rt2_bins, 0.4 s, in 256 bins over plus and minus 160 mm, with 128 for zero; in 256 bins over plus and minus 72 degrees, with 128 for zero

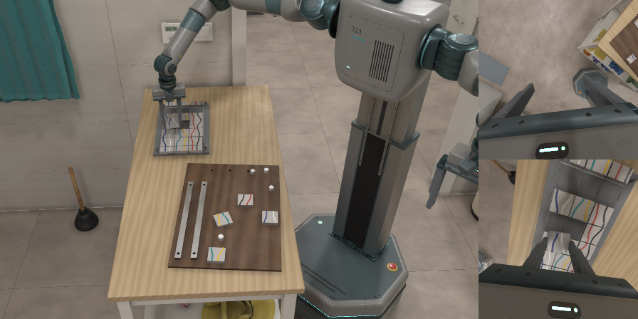R 387 -695 77, 0 0 -100, -81 59 0, 54. L 539 487 477, 0 0 -100, 0 -100 0, 128. Base. Camera 1397 626 1262, -56 -52 -65, -68 73 0

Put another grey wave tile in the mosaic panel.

0 121 108 113 128 127 119 163 128 128 128 128 128 128 0 128 128 128
